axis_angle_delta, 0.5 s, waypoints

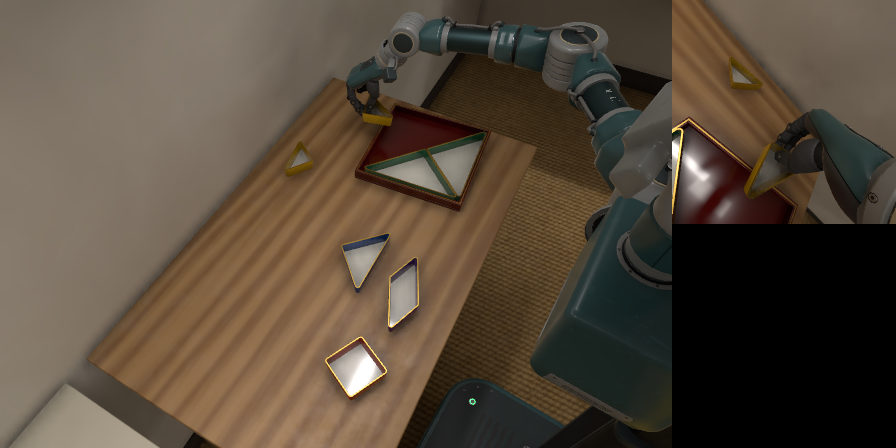R 657 -364 84, -9 -4 -99, 95 31 -10, 0, tips 15 41 124, 24 54 125, 6 54 125, -10 43 56, -22 42 51. Camera 167 436 908, 35 -47 -81, -83 -56 -3

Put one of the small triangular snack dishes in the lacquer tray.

position: -18.0 -8.5 -0.2; rotation: 0.01 0.02 1.00 34.6; thumb: 0.2 2.2 -0.9; index: -0.2 -1.1 -0.4; middle: -0.1 -1.1 -0.5; ring: 0.0 0.0 0.0; little: 0.0 0.0 0.0
